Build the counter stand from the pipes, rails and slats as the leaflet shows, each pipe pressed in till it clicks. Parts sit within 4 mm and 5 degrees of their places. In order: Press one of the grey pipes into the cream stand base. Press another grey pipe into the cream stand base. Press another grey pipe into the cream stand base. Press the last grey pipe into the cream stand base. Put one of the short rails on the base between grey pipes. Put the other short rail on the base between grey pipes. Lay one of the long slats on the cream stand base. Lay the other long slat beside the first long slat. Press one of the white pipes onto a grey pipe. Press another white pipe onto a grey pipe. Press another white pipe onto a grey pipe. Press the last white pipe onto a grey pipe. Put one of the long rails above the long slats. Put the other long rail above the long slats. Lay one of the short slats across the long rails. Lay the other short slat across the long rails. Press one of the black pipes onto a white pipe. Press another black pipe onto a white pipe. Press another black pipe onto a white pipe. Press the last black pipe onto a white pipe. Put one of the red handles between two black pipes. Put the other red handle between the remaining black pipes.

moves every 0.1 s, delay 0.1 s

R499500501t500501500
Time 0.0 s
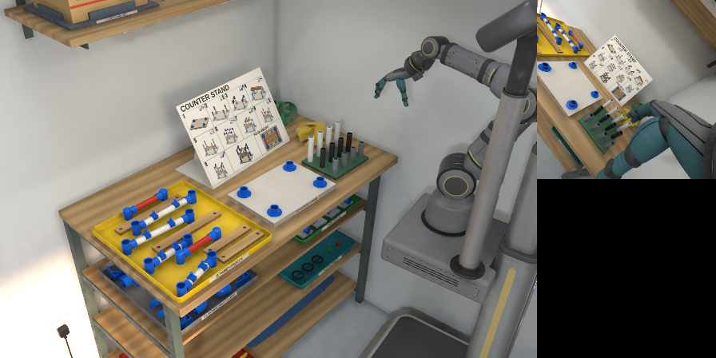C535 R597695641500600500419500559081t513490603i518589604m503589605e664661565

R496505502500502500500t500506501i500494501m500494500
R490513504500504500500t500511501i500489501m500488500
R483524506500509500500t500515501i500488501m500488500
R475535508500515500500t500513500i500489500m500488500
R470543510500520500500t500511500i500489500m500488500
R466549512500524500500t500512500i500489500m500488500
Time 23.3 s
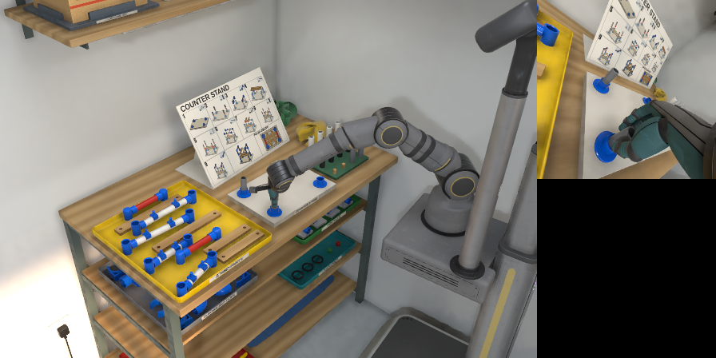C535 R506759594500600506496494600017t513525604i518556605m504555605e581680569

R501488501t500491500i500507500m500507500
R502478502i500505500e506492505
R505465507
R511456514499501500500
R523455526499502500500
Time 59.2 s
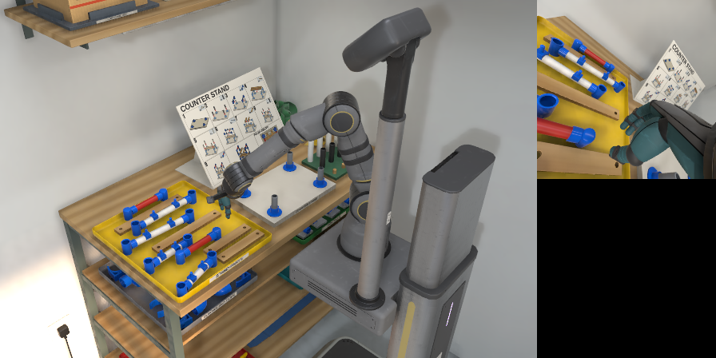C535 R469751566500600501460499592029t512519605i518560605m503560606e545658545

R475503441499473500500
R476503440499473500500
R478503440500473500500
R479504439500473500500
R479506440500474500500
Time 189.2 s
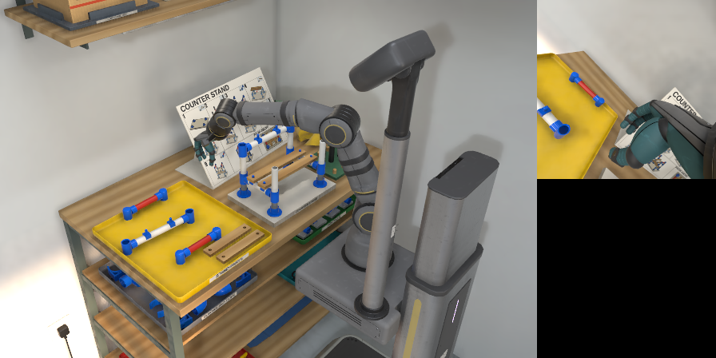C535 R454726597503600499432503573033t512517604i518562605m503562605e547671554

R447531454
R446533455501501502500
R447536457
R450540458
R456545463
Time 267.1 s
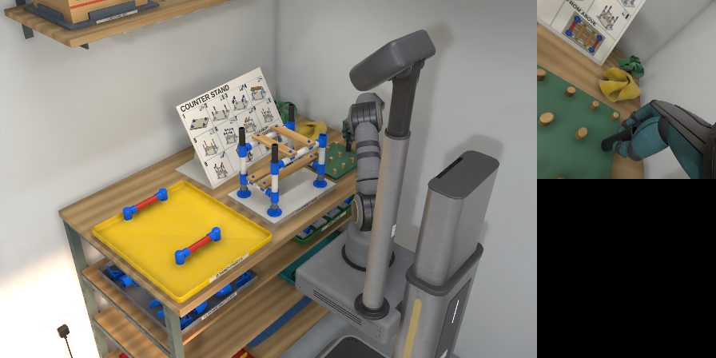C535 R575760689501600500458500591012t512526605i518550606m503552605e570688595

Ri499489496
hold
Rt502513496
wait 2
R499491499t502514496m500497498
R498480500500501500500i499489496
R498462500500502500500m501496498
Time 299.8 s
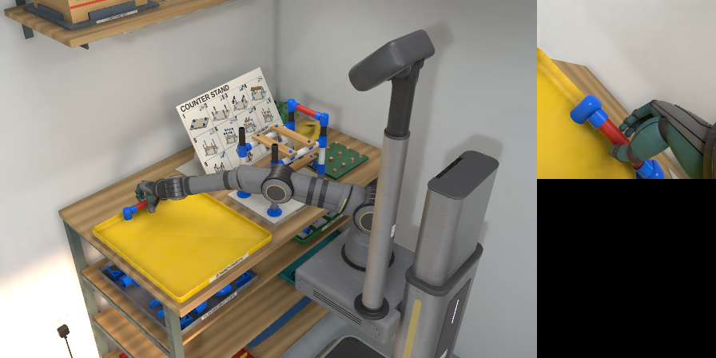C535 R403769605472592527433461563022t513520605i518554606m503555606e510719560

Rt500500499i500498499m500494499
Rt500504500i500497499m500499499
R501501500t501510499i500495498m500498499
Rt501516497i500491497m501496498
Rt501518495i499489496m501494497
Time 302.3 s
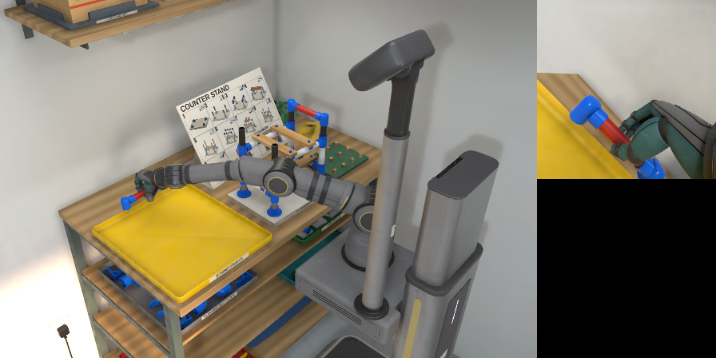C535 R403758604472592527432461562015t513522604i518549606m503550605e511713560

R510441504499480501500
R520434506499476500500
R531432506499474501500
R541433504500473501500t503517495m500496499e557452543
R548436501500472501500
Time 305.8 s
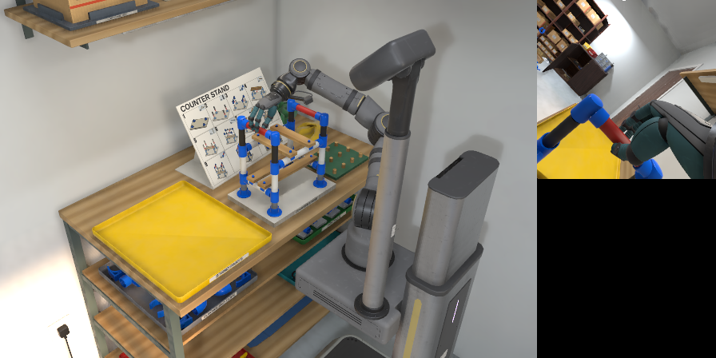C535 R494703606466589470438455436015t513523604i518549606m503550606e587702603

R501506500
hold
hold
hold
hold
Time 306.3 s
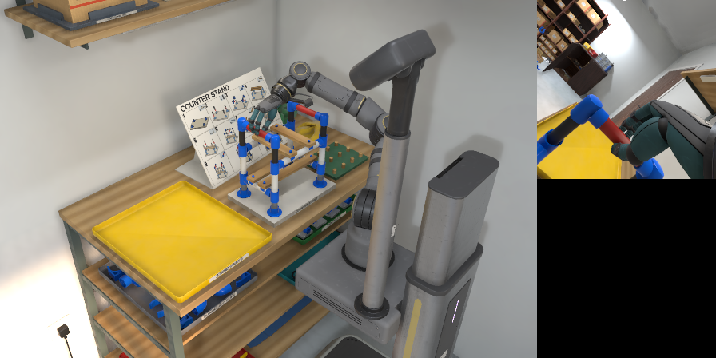C535 R494704606466589470438455436015t513523604i518549606m503550606e588703603

hold
hold
R499500500
hold
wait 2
R500500500
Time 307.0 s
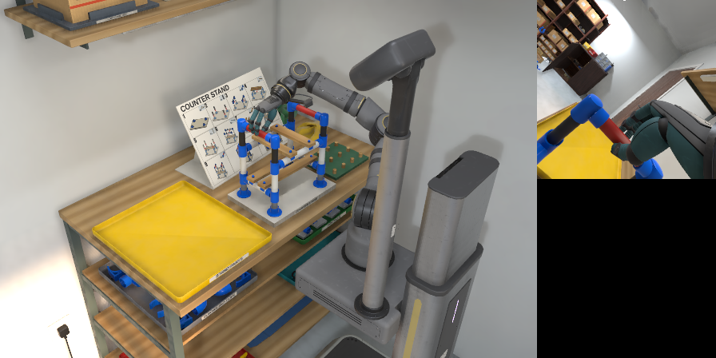C535 R494705606466589470438455436015t513523604i518549606m503551606e588703603

R499502500500501500500
R499504500
R499505499
R499506499500501500500
R499506499
R500506500
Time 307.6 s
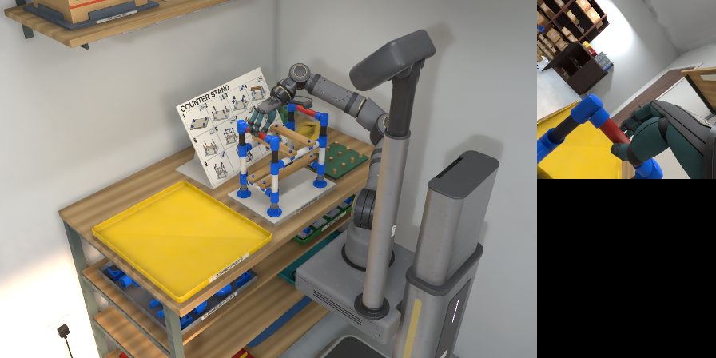C535 R494706606466589471437455437015t513523604i518549606m503551606e588703603

hold
hold
R500501500
hold
hold
hold
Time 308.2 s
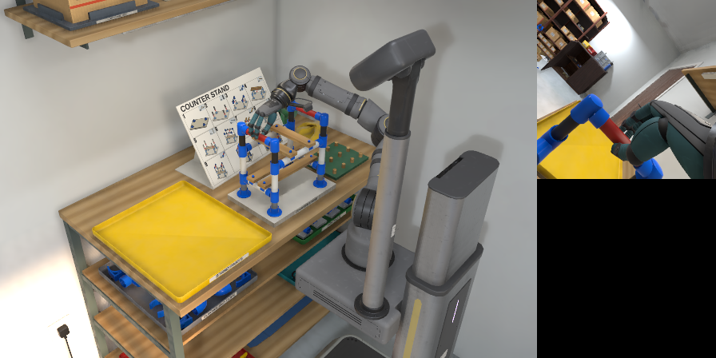C535 R494708606465589471437455437015t513523604i518549606m503551606e589704603

Rt501513497i499491497m500497499
R499499501t500504499i500497499m500499499
Rt500499500i500501500m500501500
R499499500t500499500i500501500m500501500
R500498500t500499500i500502500m500502500
R500497500t500498500i500502500m500503500
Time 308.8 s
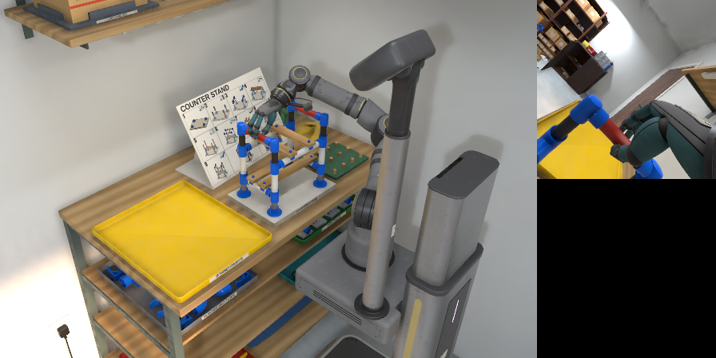C535 R494707606465589471437455437019t512520604i518551606m503552606e589704603

R500494501t500495500i500507500m500507500
R499491501t500494500i500509500m500508500
R499489501t500496500m500506500
R500488501t501500500
R500491500t500503500
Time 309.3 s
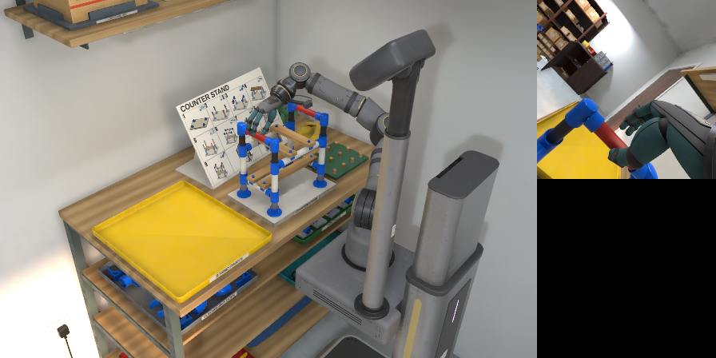C535 R493705606465589471437455437033t512515604i518560606m503560606e588703603

Ri500500499
Rt500502500
hold
hold
R500500500501500499500t500502500i500499500m500496499
R499499500504500495500t500504500i500496500m500494499
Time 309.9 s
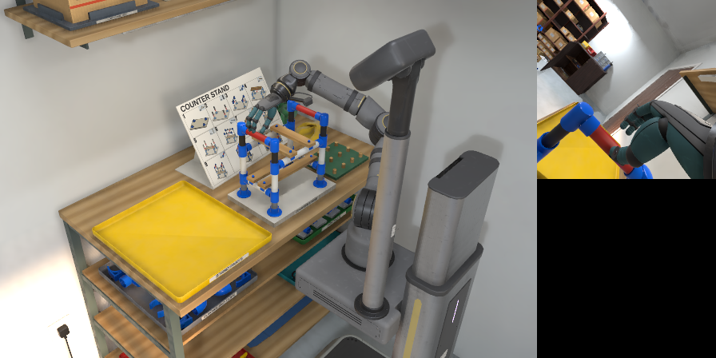C535 R494703606466589471437455437029t513518604i518560605m503560605e588702603

R499499500509499490500m500495500
R498499499512499486500t500504500i500496500m500496500
R498499499514499484500t500503500i500497500m500496500
R498499498514499484500t500503500i500496500m500495500
R498499499514499484500t500503500m500495500
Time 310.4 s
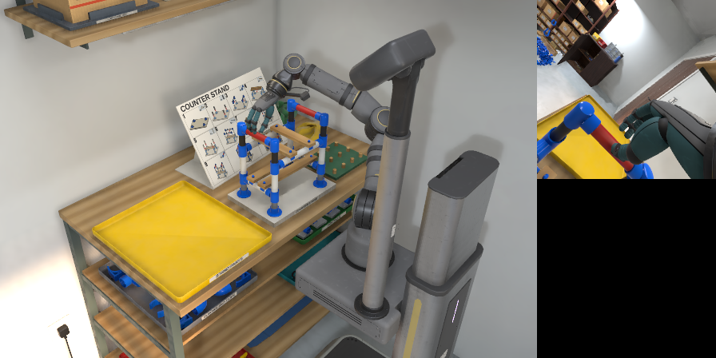C535 R494703606481597484432475431018t513523604i518555605m503552605e582694600

R498499499515499484500t500504500i500496500m500495500
R498499499514499484500i500496500
R499499499511499488500t500504500
R499500499t500504500i500496500
R500500500t500504500
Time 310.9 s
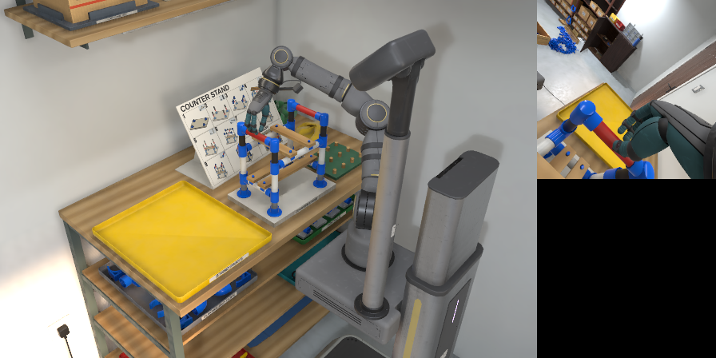C535 R494703606499600500430499428008t513528604i518549605m503548605e575688596

Rt501508498i499495499m501497499
R500501500t500501500i500499500m501500500
R500503500t500506498i500496499m500498499
R500504500t501512495i499492497m500496498
R500504501t499498501i500502501m500501501
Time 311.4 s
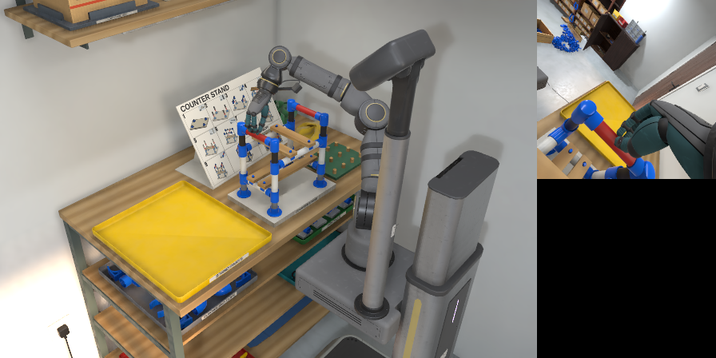C535 R494704606499600501430500428000t513534603i518545604m504546604e574688595

R500504501
Rm500503502
Rt500497501m500503501
Rt500497501
Rm500502501
Rt501497501
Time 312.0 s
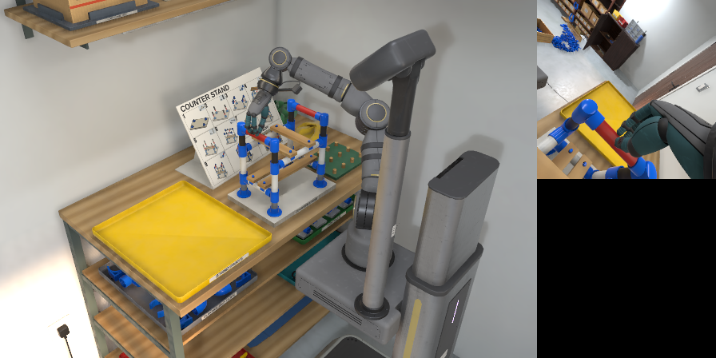C535 R494704606499600501430500428004t512532604i518548606m504549605e575688596

Rt501497501
hold
Rm500499500
hold
Ri500499499m499499499
hold
R500500501t500496500i500502499m500501499
R500493501t500490500i500509500m500508500
R500484500t500483499i500516500m500515499
R501468497t500481499i500518501m500518500
R503456492t500483499i500518500m500518500
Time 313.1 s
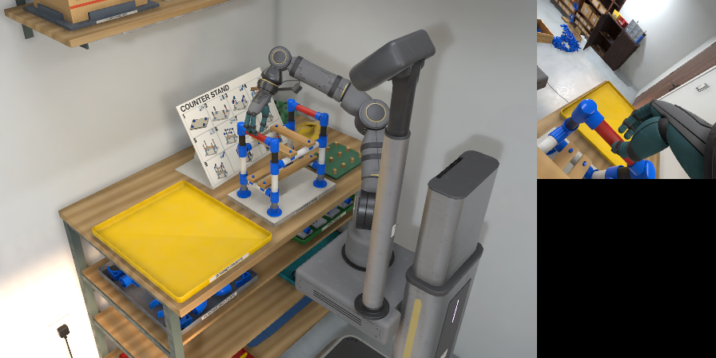C535 R494703606499600501430500428020t513522605i518555605m503555605e574687595

R508450480t500484500i500517500m501517500
R514449467t500487500i500514500m500514500
R517454457
R518460453
R516468458
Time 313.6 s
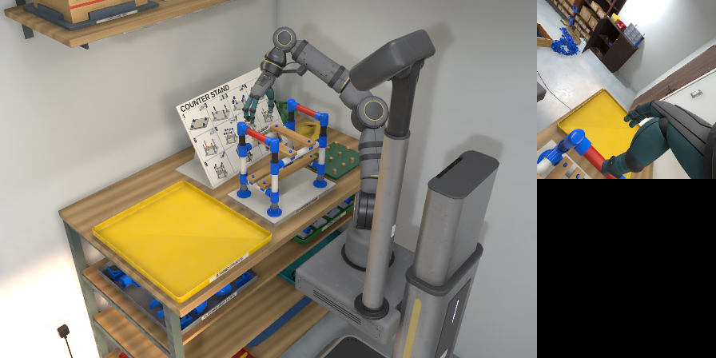C535 R498684596499600501430500428068t513499604i518580605m503580605e573680588

R513475466
R508484478
R504491488
hold
hold
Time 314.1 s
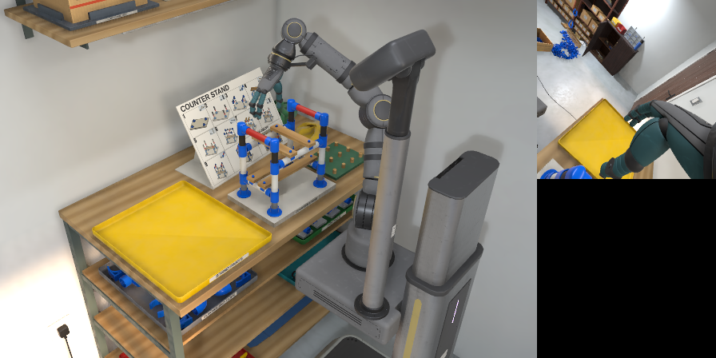C535 R502676586499600501430500428070t513498604i518580605m503580605e576677584

hold
hold
hold
hold
hold
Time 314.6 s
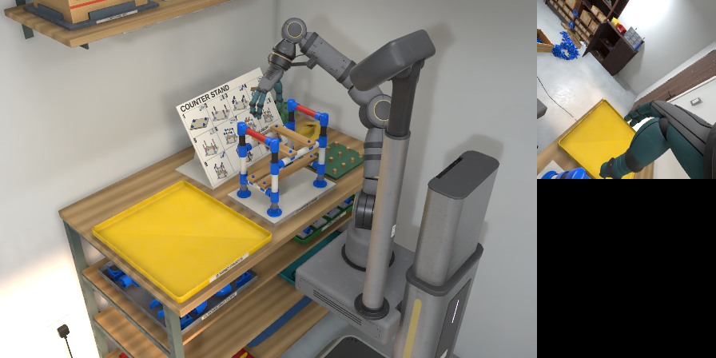C535 R502676585499600501430500428070t513498604i518580605m503580605e576677583

hold
hold
hold
hold
hold
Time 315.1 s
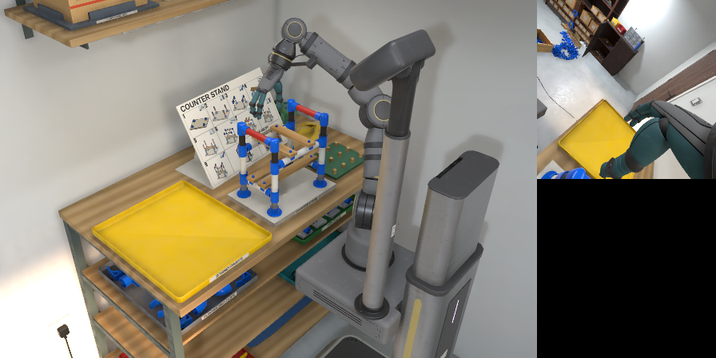C535 R502676585499600500430500428070t513498604i518580605m503580605e576677584

done
